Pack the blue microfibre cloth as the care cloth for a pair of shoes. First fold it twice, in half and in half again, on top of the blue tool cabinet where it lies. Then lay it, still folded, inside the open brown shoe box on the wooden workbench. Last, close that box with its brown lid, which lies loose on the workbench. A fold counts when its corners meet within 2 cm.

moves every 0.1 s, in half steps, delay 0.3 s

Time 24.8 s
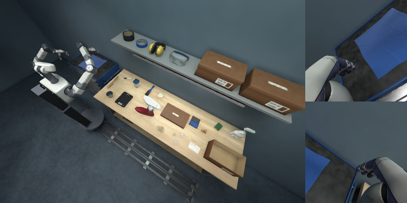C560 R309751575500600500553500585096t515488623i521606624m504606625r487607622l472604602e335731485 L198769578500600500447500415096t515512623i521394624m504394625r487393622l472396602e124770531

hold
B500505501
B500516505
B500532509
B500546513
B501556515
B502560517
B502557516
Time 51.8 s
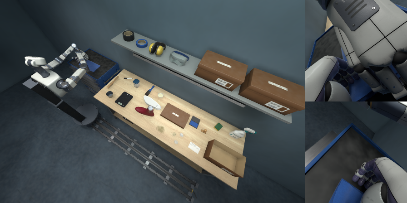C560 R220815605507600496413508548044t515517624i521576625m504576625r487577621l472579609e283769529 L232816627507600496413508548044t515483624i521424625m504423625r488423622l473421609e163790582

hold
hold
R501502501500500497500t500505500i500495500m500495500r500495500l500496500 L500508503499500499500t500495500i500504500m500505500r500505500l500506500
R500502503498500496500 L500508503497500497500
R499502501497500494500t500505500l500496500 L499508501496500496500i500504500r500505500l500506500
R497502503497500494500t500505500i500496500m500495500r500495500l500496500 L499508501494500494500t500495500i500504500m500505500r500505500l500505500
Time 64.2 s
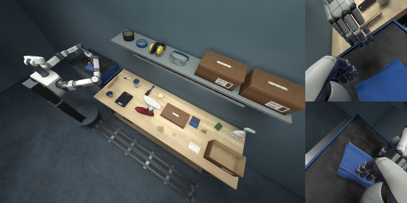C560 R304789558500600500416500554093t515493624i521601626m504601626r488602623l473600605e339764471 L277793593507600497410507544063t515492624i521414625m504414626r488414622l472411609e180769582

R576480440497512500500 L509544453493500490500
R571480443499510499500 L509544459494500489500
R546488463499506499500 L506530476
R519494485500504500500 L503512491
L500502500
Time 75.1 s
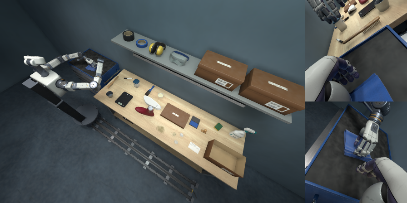C560 R328782539500600500426500567096t515488623i521603625m504606625r488607622l473602604e342762450 L282808577515599493410517540053t515487624i521419625m504418626r488418622l473415610e175782582

L500522494t500502500i500501500m500502500
R499500501 L499518499m500501500
hold
hold
hold
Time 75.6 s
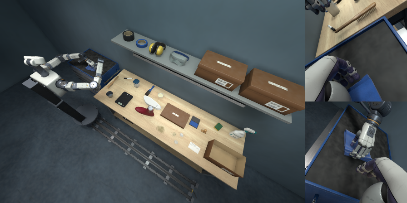C560 R329782539500600500426500567096t515488623i521603625m504606625r488607622l473602604e342762450 L282812573498600500406499534045t515483624i521422625m504421625r488421622l473419610e180776581

L500502500
hold
Lt500501500
hold
hold
hold
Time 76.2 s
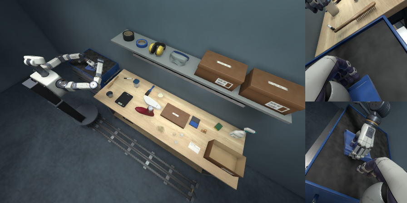C560 R328782539500600500426500567096t515488623i521603625m504606625r488607622l473602604e342762450 L282813573499600500406499534048t515485624i521422625m504421625r488421622l473419610e180777581

hold
Lt500502500
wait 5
L499500501t500495500i500505500m500505500r500505500l500503499
L496500502
L494500503t500495500i500505500m500505500r500505500l500503500
L493502502t500496500i500505500m500505500r500505500l500506500
L493502502t500496500i500505500m500505500r500505500
L494502503t500496500i500505500m500505500r500505500
L494500503t500496500i500505500m500505500r500505500l500505500
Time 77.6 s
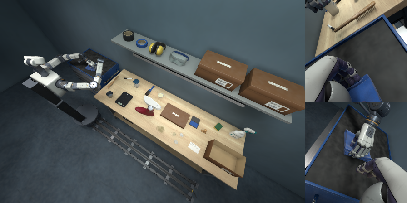C560 R328782539500600500426500567096t515488623i521603625m504606625r488607622l473602604e342762450 L281813573499600500406499534041t515482624i521426625m504426625r488426622l473422609e180777581

L494500503t500496500i500505500m500505500r500505500l500505500
L493500502t500496500i500506500m500505500r500505500l500505500
L494500503t500496500i500506500m500506500r500505500l500505500
L494500503t500496500i500506500m500506500r500505500l500505500
L494500503t500496500i500506500m500506500r500505500l500505500
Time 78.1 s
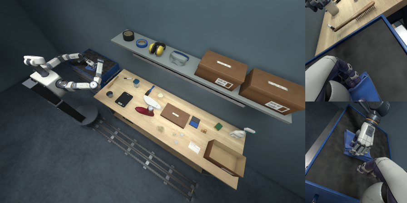C560 R328782539500600500426500567096t515488623i521603625m504606625r488607622l473602604e342762450 L280813574499600500406499534026t515476624i521435626m504434626r488434622l473431609e178777582

L493502502t500496500i500506500m500506500r500505500l500505500
L493502502t500496500i500506500m500506500r500505500l500505500
L494500503t500495500i500507499m500506499r500506500l500505500
Lt500495500i500507499m500506499r500506500l500505500
L499500501t500494500i500507499m500506500r500506500l500505500
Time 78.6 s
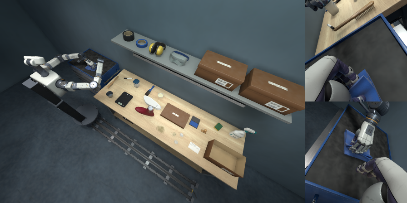C560 R328782539500600500426500567096t515488623i521603625m504606625r488607622l473602604e342762450 L278813574499600500406499534012t515470624i521443626m504443626r488441622l472439609e177777582

Lt500492500i500507499m500506500r500506500l500505500
Lt500495499i500505498r500506500l500506500
Lt500488497i499507498m501504498l500505500
Lt501481495i499509497m501506497
Lt501477493i499510496m501507496r500501499
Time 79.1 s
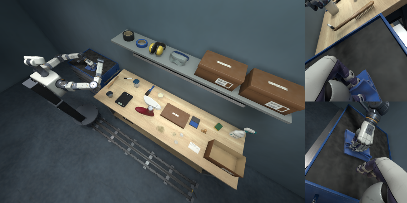C560 R328782539500600500426500567096t515488623i521603625m504606625r488607622l473602604e342762450 L278813575499600500406499534005t515469626i521449626m504448627r487450622l472447609e176777582

hold
hold
hold
hold
hold
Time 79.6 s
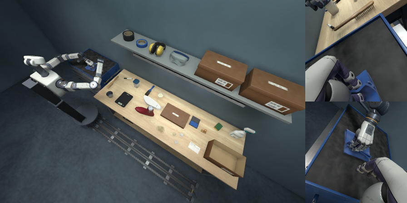C560 R328782539500600500426500567096t515488623i521603625m504606625r488607622l473602604e342762450 L278813575499600500406499534002t515468626i522451625m504449626r487453622l472451609e176777582

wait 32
L501490501
L500478503
L504470504
L506472506
L506482503
hold
hold
hold
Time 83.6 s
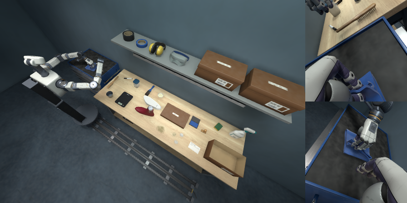C560 R328782539500600500426500567096t515488623i521603625m504606625r488607622l473602604e342762450 L278808576499600500406499534002t515468626i522451625m504450626r487453621l472451609e177775582

hold
L500500500
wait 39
L506506497506500514500e521480495
L511512494511500527500
L517514491512502534500
L514514491512502531500
L507508496508500521500t501478493
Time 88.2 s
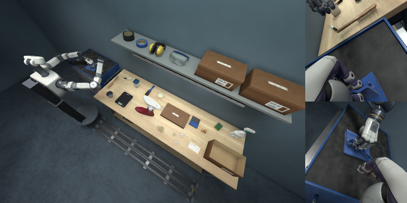C560 R328782539500600500426500567096t515488623i521603625m504606625r488607622l473602604e342762450 L278808576496600501406496534002t515468626i522451625m504450626r487453621l472451609e179774582

hold
hold
hold
hold
L503500500
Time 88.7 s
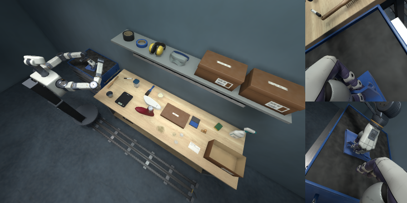C560 R329782539500600500426500567096t515488623i521603625m504606625r488607622l473602604e342762450 L280810575475597508409474533002t515468626i522452625m504450626r487453621l472451609e190768578

Lt501484495i499504499m500501499r500495501l499496501
Lt500499498i500485503m499487500r499482502l498483502
Lt500514499i500475502m500478501r498473501l499475501
Lt500520499i500474500m500477499r500473500l501475500
Lt500519500i499481499r501484499l502485499
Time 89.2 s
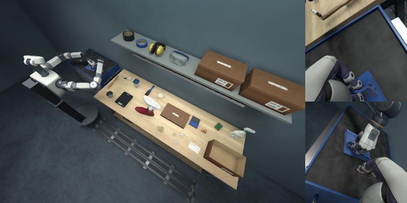C560 R329782539500600500426500567096t515488623i521603625m504606625r488607622l473602604e342762450 L280810575476597508409474533002t515468626i522452625m504450626r487453621l472451609e190768578

Lt500509500i499490498m500490499r502492499l502491498
Ll501495499
hold
hold
hold
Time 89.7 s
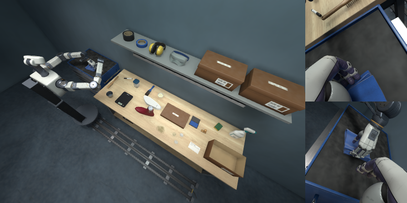C560 R328782539500600500426500567096t515488623i521603625m504606625r488607622l473602604e342762450 L280810575476597508409474533048t515486625i521422626m504424625r487422622l472421610e190768578

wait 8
L513500495500500497500
L528498488498500493500
L541494483497500489500
L543490486495500487500
L531480508495500487500
L512466531496500490500e503484500
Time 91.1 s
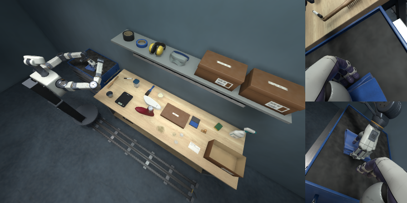C560 R328782539500600500426500567096t515488623i521603625m504606625r488607622l473602604e342762450 L283810574478597508409476533050t515486625i521421625m504421626r488420622l472418609e192768578

L501466537498500493500
L498482520
hold
hold
hold
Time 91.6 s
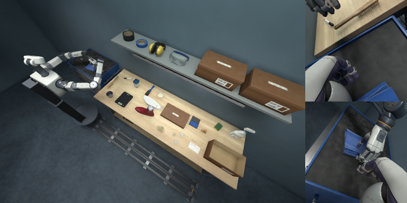C560 R328782539500600500426500567096t515488623i521603625m504606625r488607622l473602604e342762450 L289804576486599505407486534050t515486625i521420625m504421626r488420622l472418609e195766576

hold
hold
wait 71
L486512517496498490500t500498500i500502500m500501500r500501500l500502500
L473526532492494482500
L468534536494494480500
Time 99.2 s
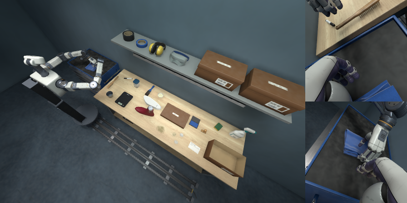C560 R328782539500600500426500567096t515488623i521603625m504606625r488607622l473602604e342762450 L289804577487599505407486534050t515486625i521420625m504421626r488420622l472418609e194766577

L477532525497496486500
L489530512498498493500
L497526503
L501516499
hold
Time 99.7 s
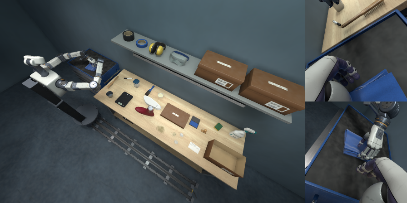C560 R328782539500600500426500567096t515488623i521603625m504606625r488607622l473602604e342762450 L284809583498600501405498532047t515485625i521422625m504422626r488421622l472420609e184774580

L500502500
Lt500499499
hold
hold
hold
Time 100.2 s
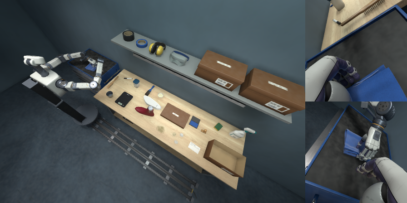C560 R328782539500600500426500567096t515488623i521603625m504606625r488607622l473602604e342762450 L284813583499600501405499531047t515485625i521422625m504422626r488421622l472420609e183776580

hold
hold
hold
hold
Lt500500501
hold
hold
hold
hold
hold
hold
Lt500499499
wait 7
L497500500t500496500i500504500m500505499r500505500l500504500
L496500502i500505500
L494500503t500496500m500505500r500505500l500504500
L496500502t500496500i500505500m500504500r500506500l500504500
L496500502i500504500m500504500r500506500l500504500
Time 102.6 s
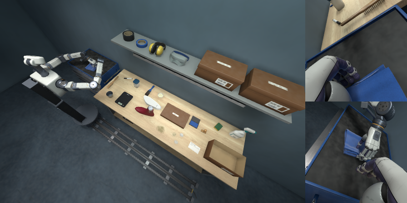C560 R328782539500600500426500567096t515488623i521603625m504606625r488607622l473602604e342762450 L284813583499600501405499531045t515484624i521423625m504423625r488422622l472420609e183776580

L493500502t500497500i500505500m500505500r500506500l500504500
Lt500496500i500505500m500504500r500506500l500505500
L494500503i500504500m500504500r500506500l500505500
L494500503t500496500i500505500m500505500r500506500l500505500
L493500502t500496500i500505500r500506500l500506500
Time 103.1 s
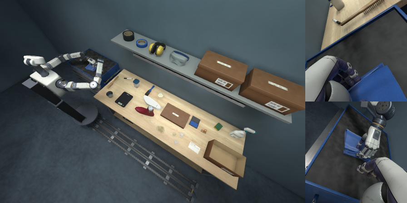C560 R328782539500600500426500567096t515488623i521603625m504606625r488607622l473602604e342762450 L283813583499600501405499531033t515479624i521431625m504430625r488431622l472427609e182776581

L493502502t500496500i500505500m500504500r500506499l500506500
L494502503t500496500i500505500m500505500r500506499l501506500
L494500503t500496500i500505500r500506500l501506500
L496500502t500496500i500505500m500505500l500506500
L496500502t500495500i500506500m500505500r500505500l500506500
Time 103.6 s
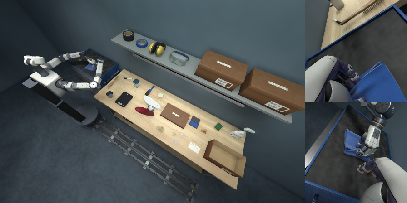C560 R328782539500600500426500567096t515488623i521603625m504606625r488607622l473602604e342762450 L281813584499600501405499531021t515473624i521438625m504437625r488440622l472436610e180777581

L496502502t500495500i500506500m500505500r500506500l500506500
Lt500495500i500506500m500505500r500506500l500506500
Lt500494500i500507499m500506500r500505500l500506500
Lt500493500i500508498m500506500
L499500501t500494499m500507499
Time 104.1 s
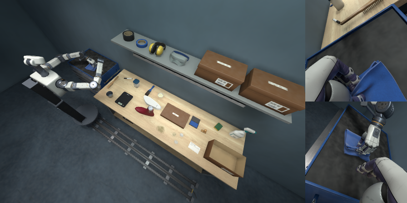C560 R328782539500600500426500567096t515488623i521603625m504606625r488607622l473602604e342762450 L280813584499600501405499531010t515469624i521444626m504443625r488447622l472444610e179777581

L500492503t501495499i500504499m500505499
L500482503t501488497i499506498m500504498
L501474501t502483495i499509497m501505497
L504468501t502479494i498511496m501506497
L504466501
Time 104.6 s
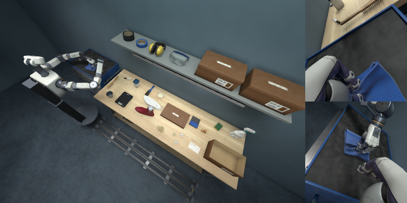C560 R328782539500600500426500567096t515488623i521603625m504606625r488607622l473602604e342762450 L280812584499600501405499531004t514468626i522449626m504448627r488452622l472451610e179776581

L504470501m500506497e507476501
L503482500
hold
hold
hold
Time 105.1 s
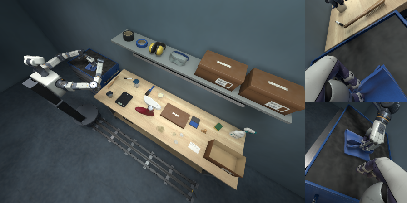C560 R328782539500600500426500567096t515488623i521603625m504606625r488607622l473602604e342762450 L281805585499600500405499531002t514466626i520450626m504448627r488452622l472451610e180772582

hold
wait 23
L507500498
L517502497
L522504494
L522504494
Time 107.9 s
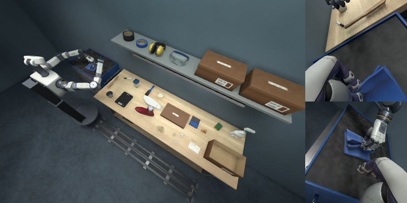C560 R328782539500600500426500567096t515488623i521603625m504606625r488607622l473602604e342762450 L281804585499600501405499531002t514466626i520450626m504448627r488452622l472451610e181771582

hold
hold
hold
L500500500
hold
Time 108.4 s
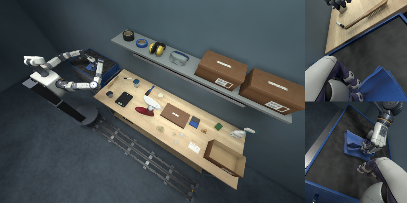C560 R329782539500600500426500567096t515488623i521603625m504606625r488607622l473602604e342762450 L285805584499600500405498531002t514466626i520450626m504448627r488452622l472451610e185771580

hold
hold
hold
hold
hold
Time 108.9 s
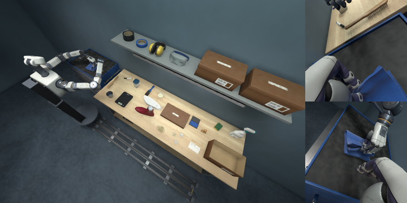C560 R328782539500600500426500567096t515488623i521603625m504606625r488607622l473602604e342762450 L285805584499600501405499531002t514466626i520450626m504448627r488452622l472451610e185771580

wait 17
L501510499503500511500
L504520498508500524500
L507526496511500532500
L506524497509500531500t503480493
L503516497506500520500
L500504500503500508500
hold
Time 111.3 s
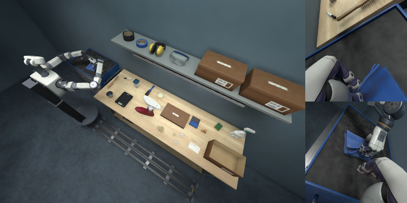C560 R328782539500600500426500567096t515488623i521603625m504606625r488607622l473602604e342762450 L285809583483598505407482531002t514466626i520450625m504448626r488452622l472451610e191769578

hold
hold
hold
hold
hold
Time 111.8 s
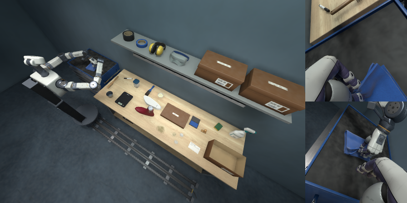C560 R328782539500600500426500567096t515488623i521603625m504606625r488607622l473602604e342762450 L285810583477597507408476530002t514466626i520450625m504448626r488452622l472451610e196767576

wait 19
Lt503481494i500509497m501505498r500499500l500499500
Lt502492497i501498500m500495499r499491501l498491501
Lt501509499i501482502m500481500r499480501l498478501
Lt501519499i499474500m500477500r499473500l500471500
Lt501523500i499476499m500483499r501479500
Lt500514500i499484498m500488499r501490499
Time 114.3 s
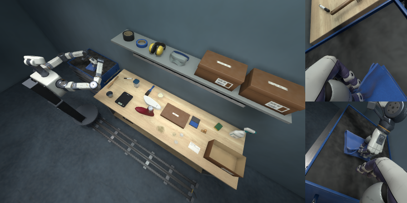C560 R328782539500600500426500567096t515488623i521603625m504606625r488607622l473602604e342762450 L285810583477597507408476530002t514466625i522449626m504447626r488450622l472449610e196767576

Lr501493499l501495499
Li500498500
hold
hold
hold
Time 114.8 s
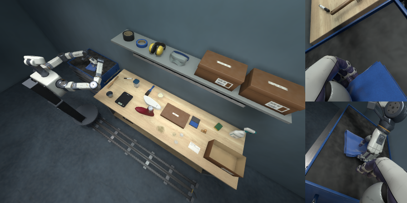C560 R328782539500600500426500567096t515488623i521603625m504606625r488607622l473602604e342762450 L285810583477597507408476530048t515486625i521422625m504423625r488424622l472420610e196767576

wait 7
L504500498
L517498494498500496500
L531496488498500493500
L536494485497500492500
L529488484497500492500
L508470486497500489500
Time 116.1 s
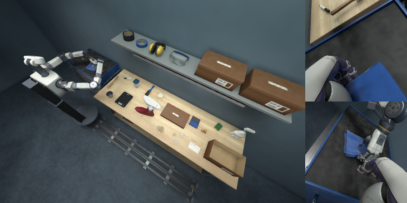C560 R328782539500600500426500567096t515488623i521603625m504606625r488607622l473602604e342762450 L286810583478597507408477530050t515486625i521421625m504421625r488420622l472418609e196767576

L490462490497500489500e471486516
L484472496
L493490499
hold
hold
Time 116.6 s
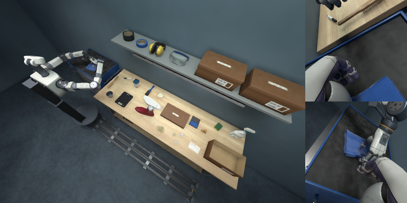C560 R329782539500600500426500567096t515488623i521603625m504606625r488607622l473602604e342762450 L292806579485599505406484531050t515486625i521421625m504421625r488420622l472418609e197767575

hold
hold
hold
hold
L500500500
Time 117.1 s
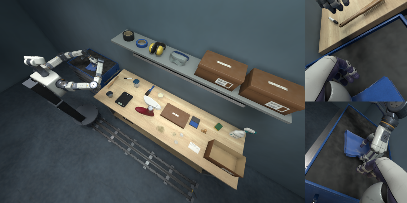C560 R329782539500600500426500567096t515488623i521603625m504606625r488607622l473602604e342762450 L291803579487599504406486531050t515486625i521421625m504421625r488420622l472418609e196766576

hold
hold
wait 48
L492506503501502501500t500508500i500491500m500491500r500491500l501493500
L483512503
L479520505502502504500
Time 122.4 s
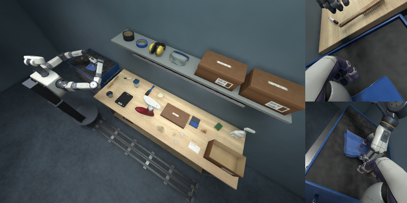C560 R328782539500600500426500567096t515488623i521603625m504606625r488607622l473602604e342762450 L290803579487599504406486531050t515486625i521421625m504421625r488420622l472418609e196766576

L480524506502502504500l500497499
L485532505
L489540503t500501500
L493540502
L496534502
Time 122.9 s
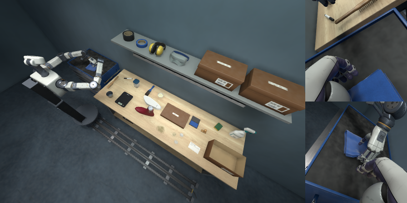C560 R328782539500600500426500567096t515488623i521603625m504606625r488607622l473602604e342762450 L286807580484599506407483532067t515494625i521412625m504412625r488411622l473411609e193767577

L500520500
hold
hold
L500502500
hold
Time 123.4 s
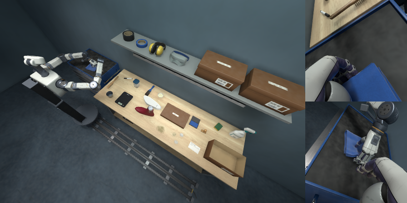C560 R328782539500600500426500567096t515488623i521603625m504606625r488607622l473602604e342762450 L285815581484599506407483532067t515495625i521412625m504412625r488411622l473410609e191772578

Li501499500
hold
Lm500499500
Li500499500
Lm501499500
hold
Lt500499499i500499500
hold
Lm500499500
Li500498500
hold
Lt501500501m499500500
hold
Lt501496501i500499500m499501500r500501500l499500500
L500502500t500494500i500504500m500505500r500505500l500504500
L497502503500500503500t500495500l500503500
L494502503t500496500m500505500r500505500l500501499
L494502503502500504500t500496500i500505500m500505500r500505500l499498499
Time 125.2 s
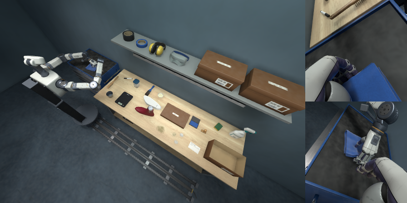C560 R328782539500600500426500567096t515488623i521603625m504606625r488607622l473602604e342762450 L285815580484599506407483532067t515494624i521412626m504411625r488411622l473411609e191772578

L493502502t500496500i500505500m500505500r500505500l499497498
L493502502502500504500t500496500m500505500r500505500l499493498
L493504504t500496500i500505500m500505500r500505500l499492498
L494504503502500504500t500496500i500505500m500505500r500505500
L493504504502500504500t500496500i500505500m500505500r500505500
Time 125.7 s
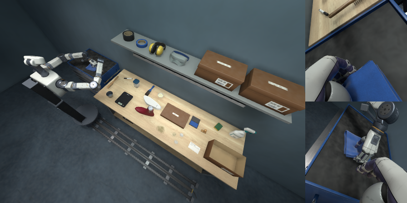C560 R328782539500600500426500567096t515488623i521603625m504606625r488607622l473602604e342762450 L284815581482598506407481532055t515488624i521417625m504419625r488419622l473417611e191772578

L493502504503500506500t500496500i500505500m500505500r500505500
L493502504503500506500t500496500i500505500m500505500r500505500
L494504503502500507500t500496500i500505500m500505500r500505500
L493504502503500508500t499496500i500505500m500505500r500505500
L493504502503500508500t500496500i500505500m500505500r500505500
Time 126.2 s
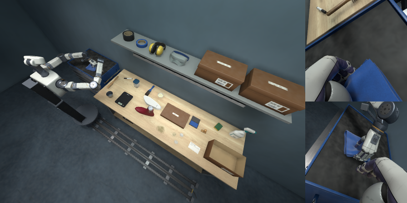C560 R328782539500600500426500567096t515488623i521603625m504606625r488607622l473602604e342762450 L283815581480598507408479532044t515483624i521422625m504426625r488425622l472410609e191771578

L494502503503500511500t500496500i500505500m500505500r500505500
L494502503503500511500t500496500i500505500m500505500r500505500
L494504503505500513500t500496500i500505500m500505500r500506500
L496504502506500514500t500496500i500505500m500505500r500506500
L496502502506500514500t500496500i500504500m500505500r500506500
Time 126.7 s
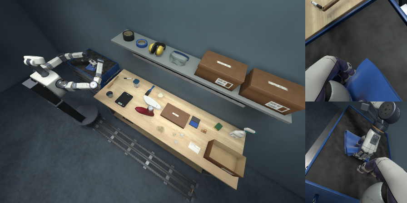C560 R328782539500600500426500567096t515488623i521603625m504606625r488607622l473602604e342762450 L281815582473596509409472531029t515477624i521430625m504434625r488434622l472409609e192769577

L494502503503500511500t500495500i500504500m500506500r500506500
L497502503502500507500t500495500i500504500m500506500r500506499
Lt500494499i500504500m500506499r500506499
Lt500493499i500505500m500507499r500506499
Lt500497499i500505500m500507499r500505500
